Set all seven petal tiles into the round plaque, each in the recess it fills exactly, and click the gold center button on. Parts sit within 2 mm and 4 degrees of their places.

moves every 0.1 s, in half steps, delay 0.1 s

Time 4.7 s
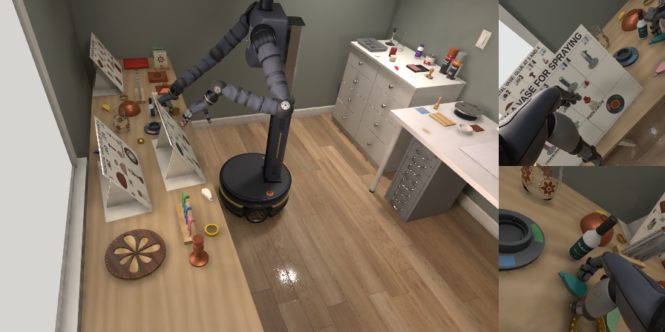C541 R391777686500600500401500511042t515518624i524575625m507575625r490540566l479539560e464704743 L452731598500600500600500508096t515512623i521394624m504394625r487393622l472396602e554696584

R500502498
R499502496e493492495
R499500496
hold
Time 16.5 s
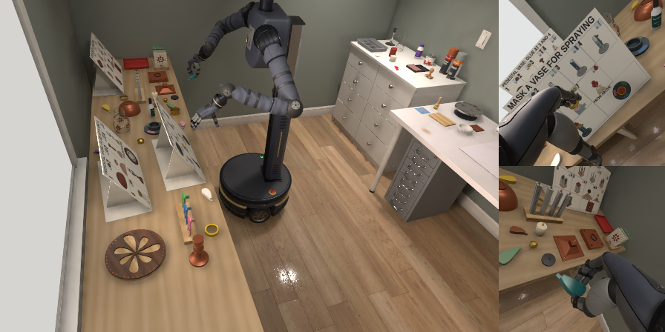C541 R428738740500600500414500552023t515527624i524565625m506565625r490543556l478542551e466685806 L464731588500600500598500519096t515512623i521394624m504394625r487393622l472396602e567696586

Rm500497499 B500500559
B500500564
L502500500 B500500569
B500500573
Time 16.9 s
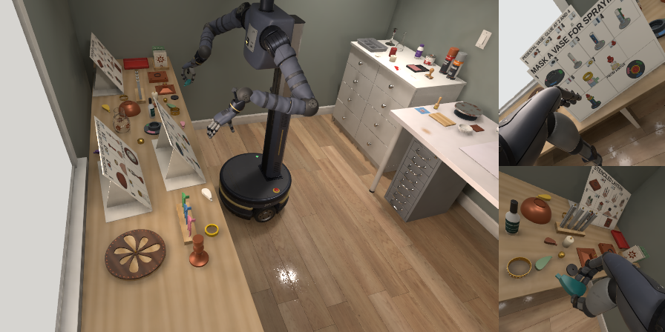C541 R423738719500600500407500536023t515527624i524565625m506565625r490543556l478542551e448685790 L486731576500600500593500536096t515512623i521394624m504394625r487393622l472396602e587696593

R502498498 B500500576
B500500579
B500500581
B500500582
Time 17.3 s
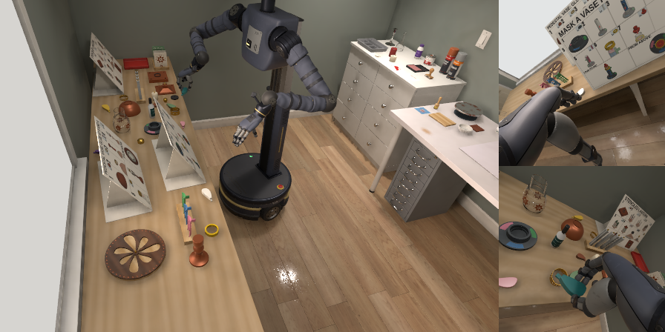C541 R422738691500600500401500513023t515527624i524565625m506565625r490543556l478542551e430685766 L516731567500600500582500557096t515512623i521394624m504394625r487393622l472396602e611696606

B500500582
B500500582
B500500581
B500500580
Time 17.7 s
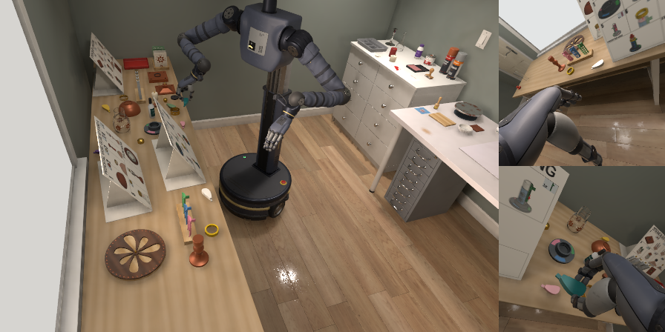C541 R428738661500600500401500488023t515527624i524565625m506565625r490543556l478542551e417685736 L550731565500600500566500575096t515512623i521394624m504394625r487393622l472396602e632696627

B500500577
B500500573
B500500569
B500500565
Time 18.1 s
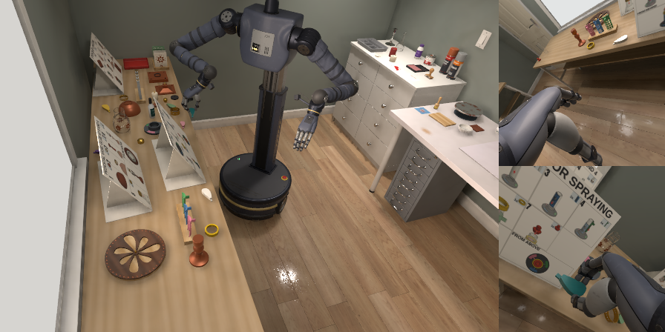C541 R441738635500600500406500465023t515527624i524565625m506565625r490543556l478542551e412685705 L582731571500600500546500589096t515512623i521394624m504394625r487393622l472396602e647696650

R498500500 B500500560
B500500554
R498500502 B500500547
B500500541
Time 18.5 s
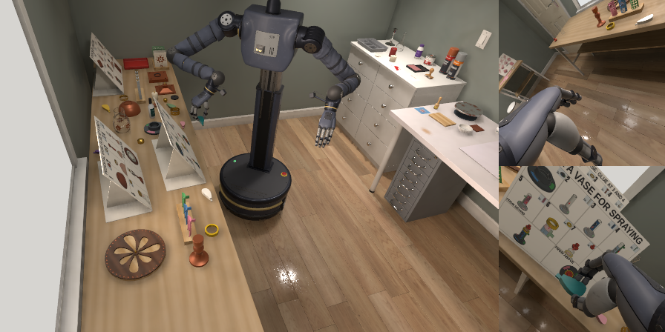C541 R455738618500600500415500448023t515527624i524565625m506565625r490543556l478542551e413685681 L605731580500600500529500596096t515512623i521394624m504394625r487393622l472396602e655696671

B500500534
L498498498 B500500527
B500500519
R498500500 B500500512
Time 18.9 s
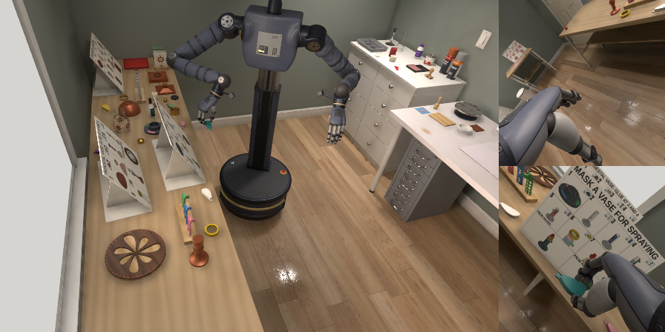C541 R464738609500600500421500439023t515527624i524565625m506565625r490543556l478542551e416685668 L618731588500600500518500598096t515512623i521394624m504394625r487393622l472396602e657696683

L498500500
B504500502
B510500503
B516500506
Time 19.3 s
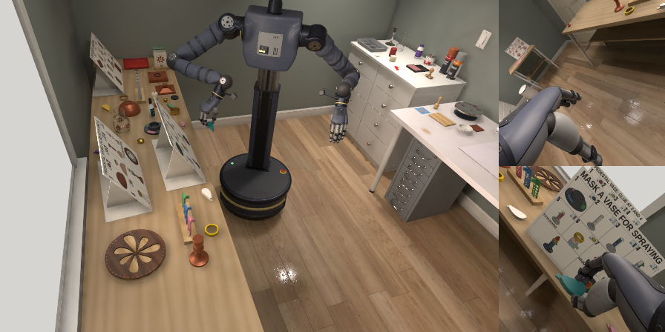C541 R466738607500600500422500437023t515527624i524565625m506565625r490543556l478542551e416685664 L620730589500600500516500599096t515512623i521394624m504394625r487393622l472396602e657696685

B522500508
B529500511
B535500514
B540501517
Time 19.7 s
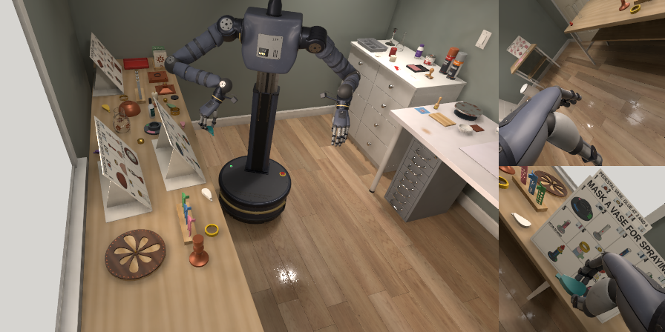C541 R466738596500600500424500435023t515527624i524565625m506565625r490543556l478542551e416685652 L621730582500600500514500599096t515512623i521394624m504394625r487393622l472396602e656696678

R500500498i499495499m500496498 B545501519
B550501519
B555501520
B559501522
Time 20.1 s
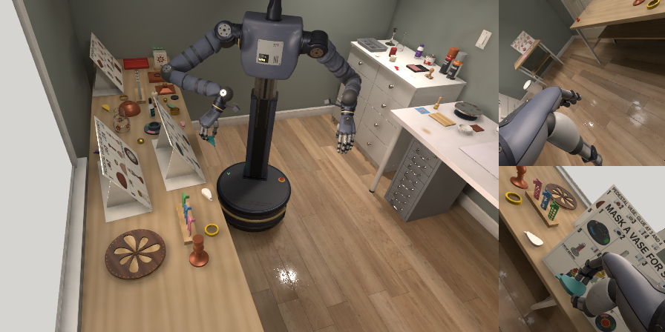C541 R470738573500600500427500431023t515527624i524565625m507564625r490543556l478542551e416685626 L625730567500600500508500600096t515512623i521394624m504394625r487393622l472396602e655696665

B562501524
R502500498 B565502526
L502502500 B568502527
B570502526
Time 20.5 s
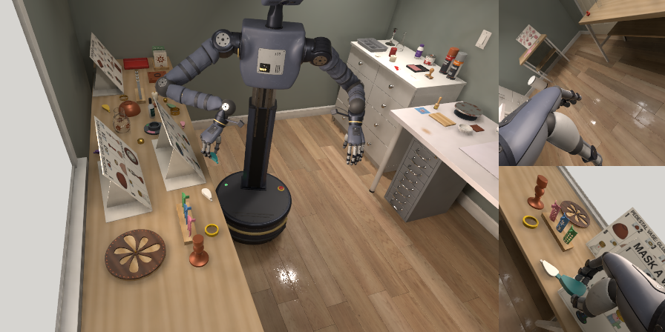C541 R476738540500600500433500426023t515527624i524565625m507564625r490543556l478542551e419685589 L631730547500600500500500600096t515512623i521394624m504394625r487393622l472396602e654696647

B571502526
L500500500 B571502527
B572502527
B572502528
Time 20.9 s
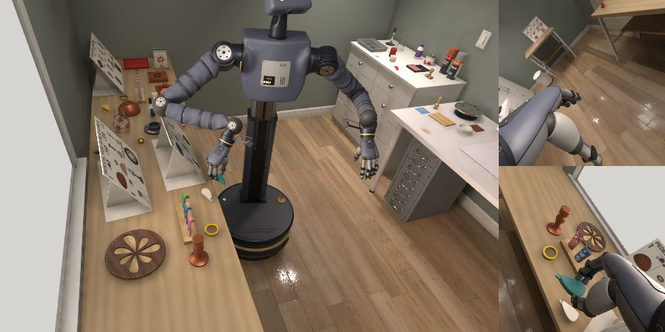C541 R486738504500600500439500421023t515527624i524565625m507564625r490543556l478542551e425685549 L640731523500600500492500600096t515512623i521394624m504394625r487393622l472396602e654696625

B571502527
B569502526
B567502526
B564502525
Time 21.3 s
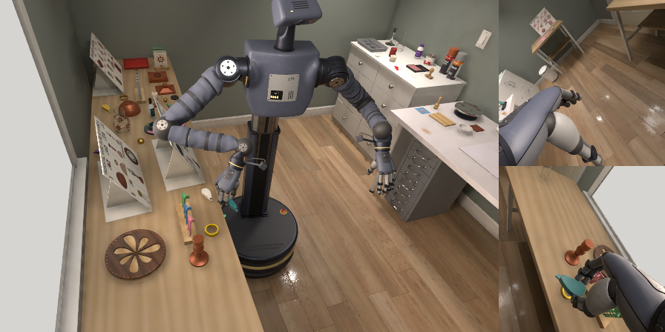C541 R499738469500600500446500416023t515527624i524565625m507564625r490543556l478542551e434685508 L651731501500600500484500599096t515512623i521394624m504394625r487393622l472396602e656696604

B561501523
B557501521
B553501521
B548501519
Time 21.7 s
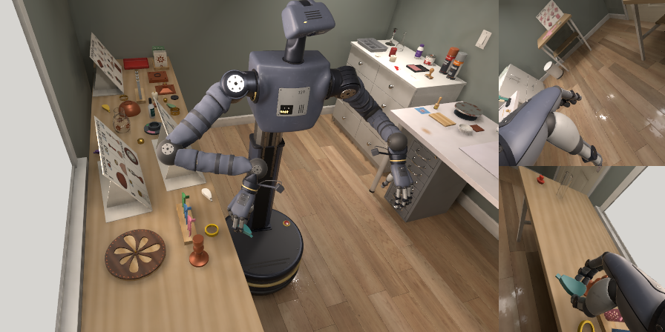C541 R513738439500600500452500412023t515527624i524565625m507564625r490543556l478542551e445685474 L662731483500600500476500597096t515512623i521394624m504394625r487393622l472396602e660696586

B543501516
R499498504 L498498502 B538501515
B533501512
B527501509
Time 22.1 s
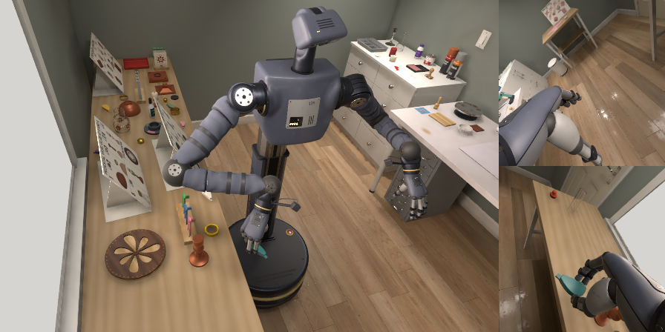C541 R525738419500600500458500409023t515527624i524565625m507564625r490543556l478542551e455685449 L671731470500600500471500596096t515512623i521394624m504394625r487393622l472396602e663696573

B520500507
B514500505
B508500504
hold
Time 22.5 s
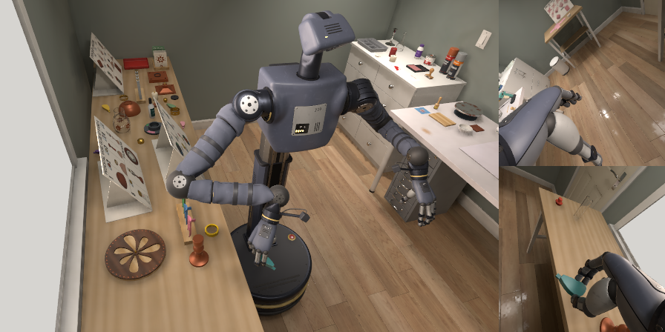C541 R530738409499600500459500409023t515527624i524565625m507564625r490543556l478542551e460685438 L676731464500600500469500595096t515512623i521394624m504394625r487393622l472396602e665696566

hold
Rt500510498m500498500
L500500500
hold
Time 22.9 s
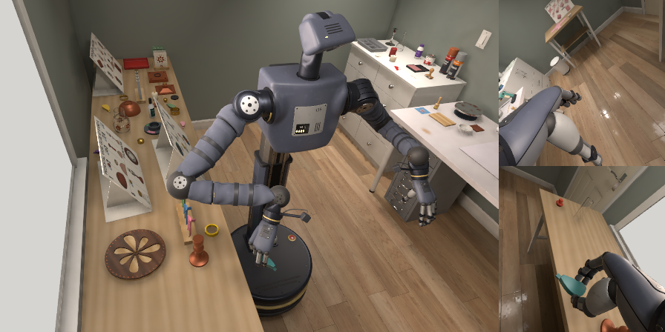C541 R531738409500600500460500408023t515527624i524565625m507565625r490543556l478542551e460685437 L676731464500600500469500595096t515512623i521394624m504394625r487393622l472396602e665696566

Rt501509498m500496499
hold
hold
R491498504500504500500
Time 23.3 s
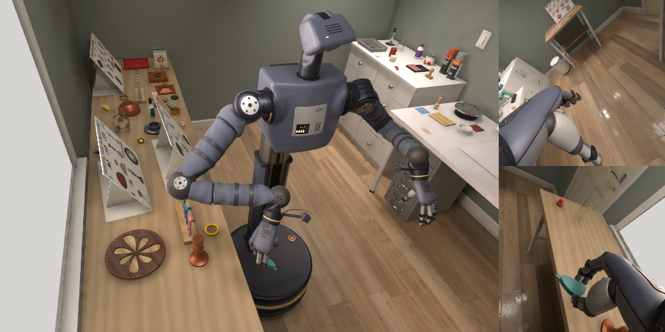C541 R531738409500600500460500408023t515527624i524565625m507565626r490543556l478542551e460685437 L676731464500600500469500595096t515512623i521394624m504394625r487393622l472396602e665696566

R477498507500508500500
R456496515498514498500
R437494523498520498500
R421494531498524498500
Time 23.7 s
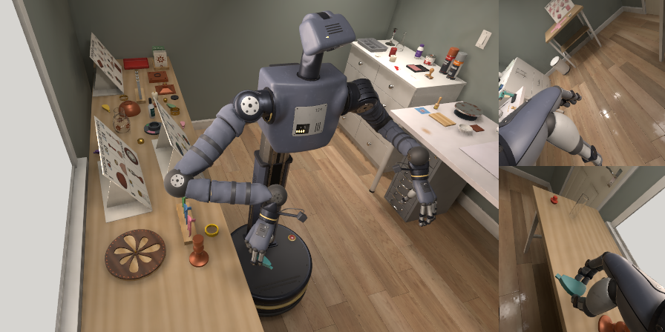C541 R527738410500600500456500410023t515527624i524565625m507565626r490543556l478542551e457683439 L676731464500600500468500595096t515512623i521394624m504394625r487393622l472396602e665696566

R411496535498528498500
R411494533498530498500
R411494533498530500500
R411496533498530500500
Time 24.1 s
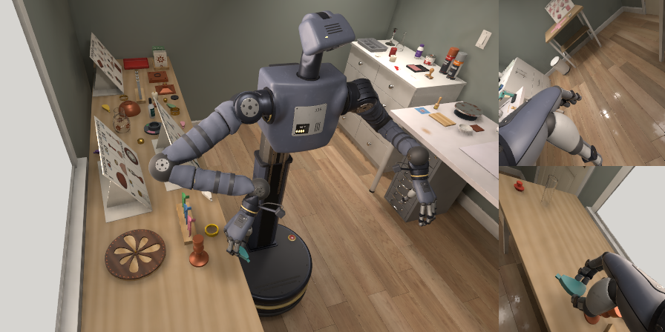C541 R507736417501600497437499422023t515527624i524565625m507565626r490543556l478542551e444675449 L676731464500600500468500595096t515512623i521394624m504394625r487393622l472396602e665696566

R410496531498530498500
R412496530498530498500
R412496528498530498500
R411496524498530500500
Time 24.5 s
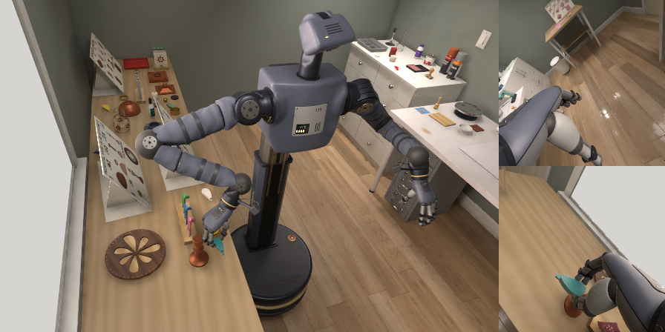C541 R487736424501600495421498439023t515527624i524565625m507565626r490543556l478542551e434660458 L676731464500600500468500595096t515512623i521394624m504394625r487393622l472396602e665696566

R411496524498530500500
R410496529498530498500
R408496531498530498500
R414498528498532498500e496436531
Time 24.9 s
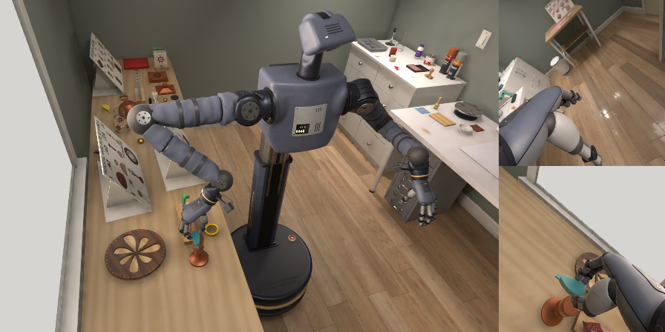C541 R468735430501600493409498459023t515527624i524565625m507565626r490543556l478542551e429641465 L676731464500600500468500595096t515512623i521394624m504394625r487393622l472396602e665696566

R420502527498534498500
R423508524498530498500
R421516524498526500500t502509498m500496498
R421526522498526500500
